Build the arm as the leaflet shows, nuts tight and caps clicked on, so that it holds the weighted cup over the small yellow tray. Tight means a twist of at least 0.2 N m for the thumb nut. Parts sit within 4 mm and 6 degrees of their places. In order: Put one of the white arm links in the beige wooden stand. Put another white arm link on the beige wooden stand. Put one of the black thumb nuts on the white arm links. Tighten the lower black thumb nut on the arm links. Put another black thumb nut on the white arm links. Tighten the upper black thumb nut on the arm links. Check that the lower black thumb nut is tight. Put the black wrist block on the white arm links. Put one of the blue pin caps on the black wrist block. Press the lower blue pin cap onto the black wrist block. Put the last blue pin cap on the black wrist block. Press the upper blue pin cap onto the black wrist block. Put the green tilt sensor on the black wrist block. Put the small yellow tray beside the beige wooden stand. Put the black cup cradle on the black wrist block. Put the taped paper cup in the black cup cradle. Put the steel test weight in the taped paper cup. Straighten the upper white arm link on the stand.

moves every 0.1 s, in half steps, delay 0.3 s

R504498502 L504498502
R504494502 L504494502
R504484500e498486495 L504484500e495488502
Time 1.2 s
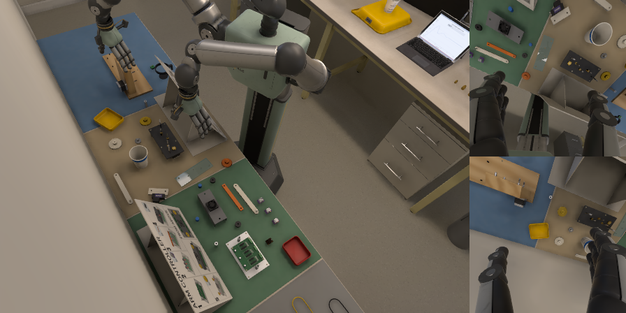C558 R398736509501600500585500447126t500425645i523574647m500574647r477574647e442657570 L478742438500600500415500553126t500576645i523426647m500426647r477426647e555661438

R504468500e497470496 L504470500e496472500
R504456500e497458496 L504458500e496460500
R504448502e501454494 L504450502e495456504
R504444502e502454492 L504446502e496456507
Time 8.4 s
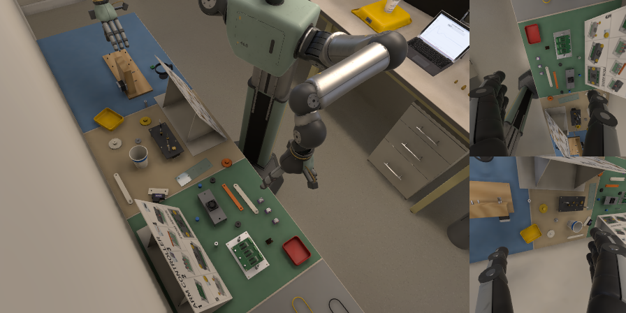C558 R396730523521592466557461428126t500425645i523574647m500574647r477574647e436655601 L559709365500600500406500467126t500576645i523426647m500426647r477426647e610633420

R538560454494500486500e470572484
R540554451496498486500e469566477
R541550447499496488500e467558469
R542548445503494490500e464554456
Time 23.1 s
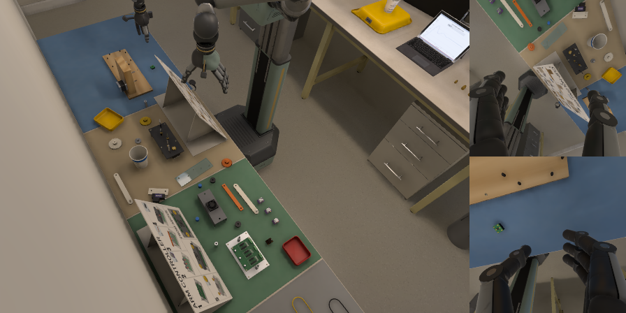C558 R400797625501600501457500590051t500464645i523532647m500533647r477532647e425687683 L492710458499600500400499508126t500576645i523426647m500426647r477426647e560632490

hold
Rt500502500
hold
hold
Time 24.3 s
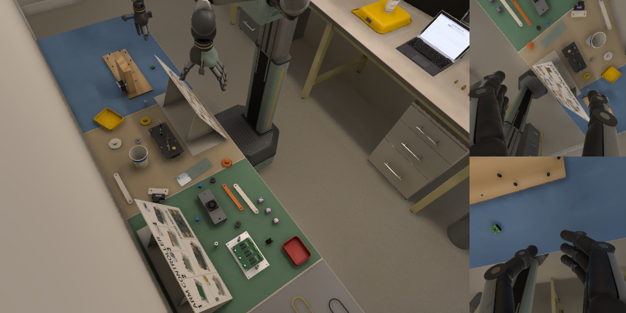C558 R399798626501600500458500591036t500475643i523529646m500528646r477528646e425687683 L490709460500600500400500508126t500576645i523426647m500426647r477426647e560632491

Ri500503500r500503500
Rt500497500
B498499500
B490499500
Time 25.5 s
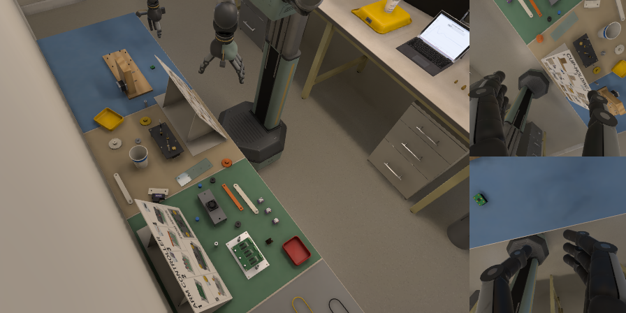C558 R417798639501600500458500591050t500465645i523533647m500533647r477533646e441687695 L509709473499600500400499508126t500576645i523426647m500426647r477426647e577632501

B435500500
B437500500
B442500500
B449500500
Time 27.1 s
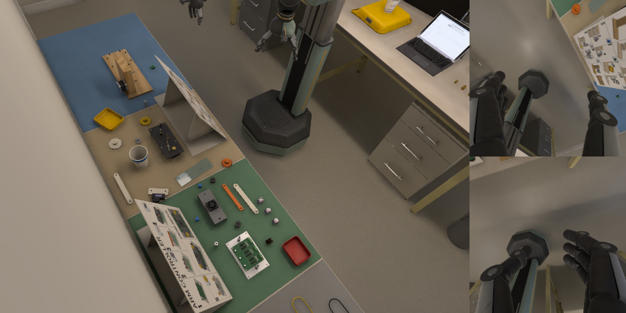C558 R467798673501600500458500591050t500465645i523533647m500533647r477533646e494687730 L558709507500600500400500508126t500576645i523426647m500426647r477426647e628632537

hold
R502500500
R504504502 L504504502
R504510502e498514496 L506510502e494514500
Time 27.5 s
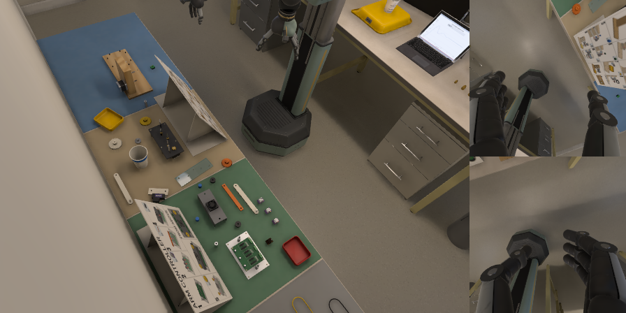C558 R468798673501600500458500591050t500465645i523533647m500533647r477533646e494687731 L559709507499600500400500508126t500576645i523426647m500426647r477426647e629632538

R502516502e498522496 L506518502e492524501
R502524500e498528496 L502524500e492530503
R502530500e498532496 L500530500e492532501
R502536500e498538494 L502538500e494538500
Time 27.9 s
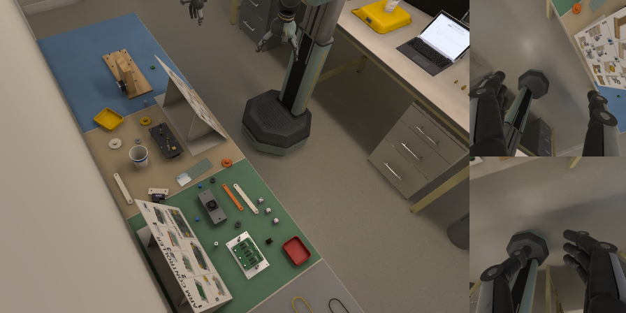C558 R468800674501600500458500591050t500465645i523533647m500533647r477533646e494688731 L559711507500600500400500508126t500576645i523426647m500426647r477426647e629633537

R502540500e498542494 L504542500e494542498
R502546500e497544492 L504546502e494546496
R502544500e498542494 L504544502e494544498
R504540502e498542494 L504542500e494542500
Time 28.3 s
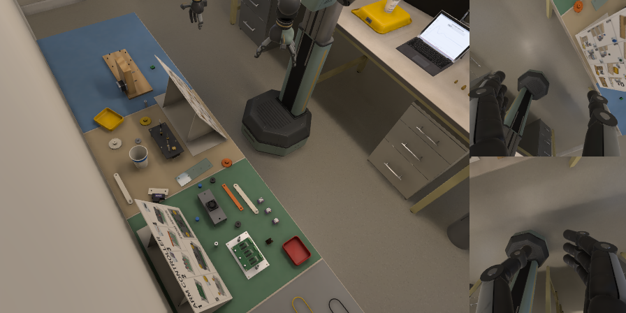C558 R468806673501600500458500591050t500465645i523533647m500533647r477533646e494695731 L559718507499600500400500508126t500576645i523426647m500426647r477426647e629640537

R502536502e498540496 L502536500e494540502
R502538502e498540496 L502536502e492540501
R502538500e498542494 L502538502e492542501
R502538500e498542496 L504540500e494542502
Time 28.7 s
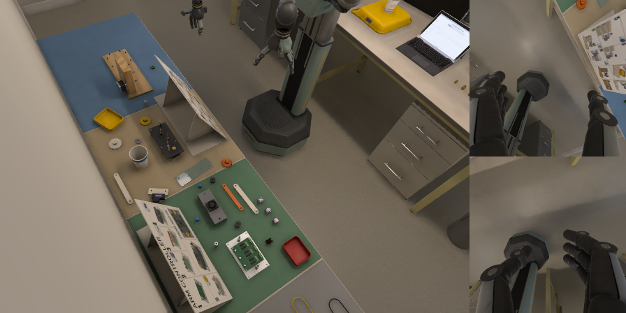C558 R468817673501600500458500591050t500465645i523533647m500533647r477533646e494704730 L559729507500600500400500508126t500576645i523426647m500426647r477426647e629649537

R502540500e498544496 L504542500e494544500
R502536500e498540496 L502536500e494542502
R502538500e498542496 L504538500e492542501
R502542500e498544494 L504542502e494544500
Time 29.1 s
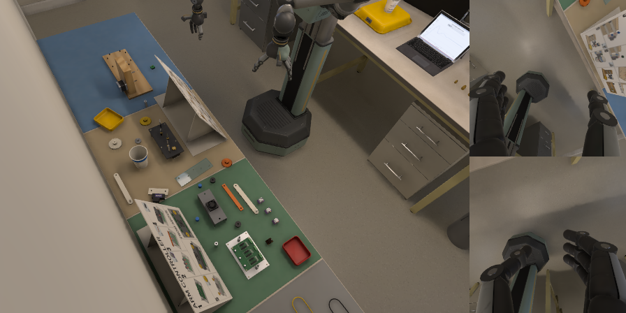C558 R468825673501600500458500591050t500465645i523533647m500533647r477533646e494713730 L559736507500600500400500508126t500576645i523426647m500426647r477426647e629658537

R502542502e498542496 L502542502e494544500
R502542502e498544496 L502544500e492544499
R502538500e498542496 L502540500e494542500
R502538500e498540494 L504538500e494542500
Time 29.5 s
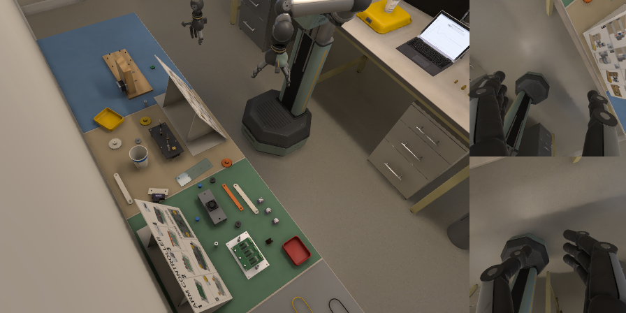C558 R468835673501600500458500591050t500465645i523533647m500533647r477533646e494722730 L559746507500600500400500508126t500576645i523426647m500426647r477426647e629667537

R502536500e498540496 L504536502e494540502
R502538500e498542496 L502538502e494542502
R502538500e498542496 L502538500e492542501
R502536500e498540496 L502538500e492542501
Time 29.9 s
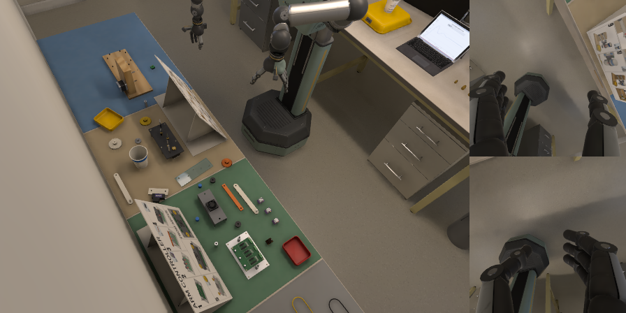C558 R468843673501600500458500591050t500465645i523533647m500533647r477533646e494731730 L559754507500600500400500508126t500576645i523426647m500426647r477426647e629676537

R502540500e498542496 L502542500e494544500
R502542502e498542496 L502542500e494542500
R502540500e498542496 L504538500e494540500
R502536500e498540496 L504536502e494540500
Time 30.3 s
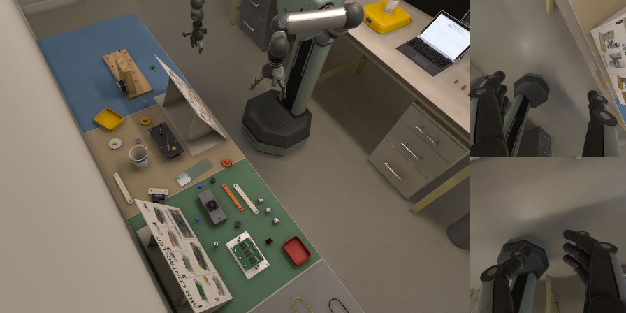C558 R468853673501600500458500591050t500465645i523533647m500533647r477533646e494740730 L559764507500600500400500508126t500576645i523426647m500426647r477426647e629685537

R502536500e498538496 L502536502e494540500
R502536500e498538496 L502538502e494540502
R502538500e498542496 L502540500e494542502
R502536500e498542496 L502538500e494542502
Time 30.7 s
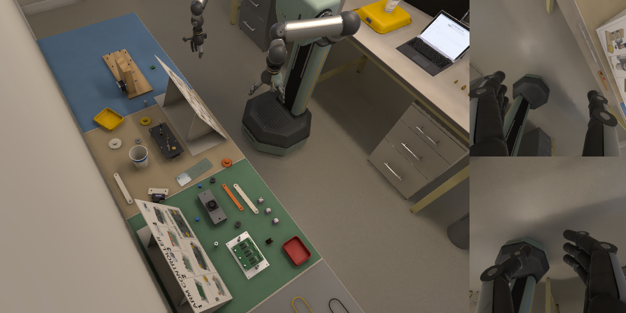C558 R468861673501600500458500591050t500465645i523533647m500533647r477533646e494749730 L559772507500600500400500508126t500576645i523426647m500426647r477426647e629694537

R502538502e498540496 L502538500e494542500
R502540502e498540496 L504540500e494542500
R502540500e498542496 L504540500e494542500
R500536500e498540496 L502536502e494540502
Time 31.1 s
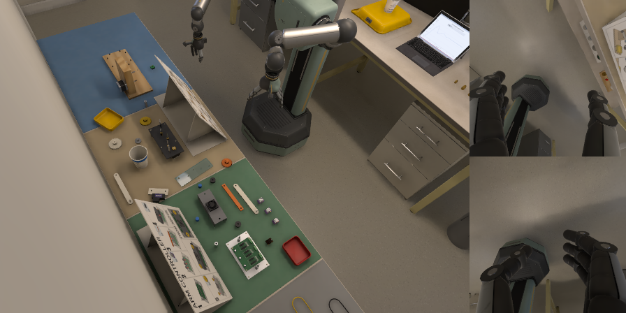C558 R468870673501600500458500591050t500465645i523533647m500533647r477533646e494757730 L559782507499600500400500508126t500576645i523426647m500426647r477426647e629702537

R500538500e498542496 L502538502e494542502
R502542500e498546496 L502542500e494544500
R502538500e498542496 L502538500e494542500
R502536502e498538496 L502536500e494540502
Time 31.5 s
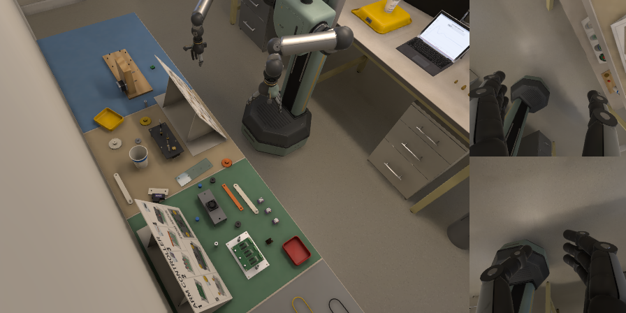C558 R468879674501600500458500591050t500465645i523533647m500533647r477533646e494766730 L559790507499600500400499508126t500576645i523426647m500426647r477426647e629711537

R502538500e498540496 L504540500e494542502
R502538500e498544496 L502540502e494544502
R500534500e500542498 L502536502e494542502
R502530500e500538500 L502530500e494538504
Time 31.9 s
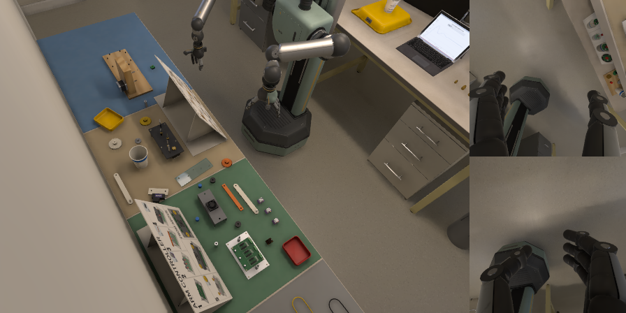C558 R468888674501600500458500591050t500465645i523533647m500533647r477533646e494775730 L559799507499600500400499508126t500576645i523426647m500426647r477426647e629720537

R502526500e500532498 L502524500e494532504
R502518500e498522496 L502518500e494524502
R502510500e498512496 L502512500e494514500
R502504500 L502506502e494506500
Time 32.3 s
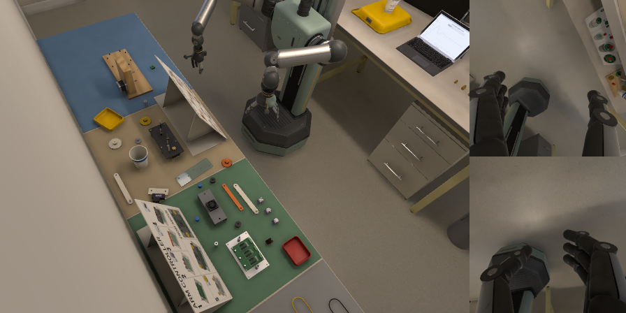C558 R468895673501600500458500591050t500465645i523533647m500533647r477533646e494784730 L559807507499600500400499508126t500576645i523426647m500426647r477426647e628729537

hold
hold
hold
R500502500 L504504500
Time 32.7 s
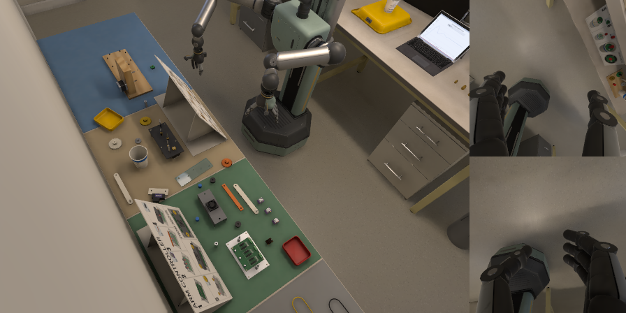C558 R468897673501600500458500591050t500465645i523533647m500533647r477533646e494787731 L559809507500600500400500508126t500576645i523426647m500426647r477426647e628732538

R500508500e498510496 L504508500e496510500
R502514500e498518498 L502514500e494518502
R502520502e500524498 L502520500e494524502
R502524502e498528498 L502526500e494528500
R502532500e498534496 L502532500e494534500
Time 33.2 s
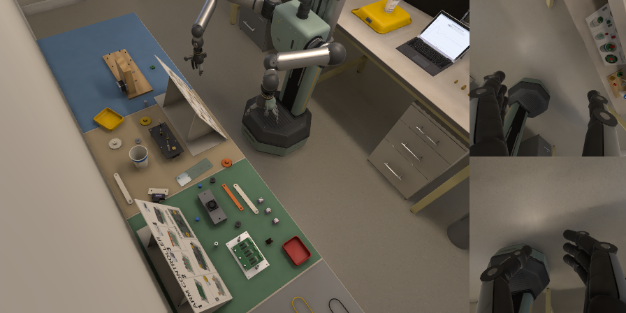C558 R468899673501600500458500591050t500465645i523533647m500533647r477533646e494787730 L559810507499600500400499508126t500576645i523426647m500426647r477426647e629733537

R502538500e498538496 L502538500e494540500
R500544500e498544494 L502546500e496544498
R500548500e498546494 L502550502e496546496
R502546500e498544494 L502546502e496546496
